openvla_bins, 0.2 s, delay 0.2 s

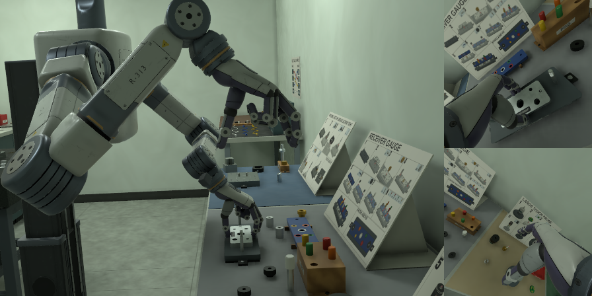R 58 -13 793, 5 99 16, 100 -5 -3, 96, tips 15 -12 123, 23 106 124, 6 106 125, -10 40 66, -21 39 59. L 52 228 1288, 4 99 15, -100 4 2, 52, tips 15 -12 125, 24 -79 125, 6 -80 126, -10 -43 56, -22 -42 51. Base. Camera 475, -5 -99 -16

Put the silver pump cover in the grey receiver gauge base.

128 128 128 128 128 128 255 128 128 128 128 128 128 128 128 128 128 128 128 128 128 128 128 128 128 128 128 128 183 128 134 128 128 122 128 128 122 128 128 128 129 128 129 129 128 128 128
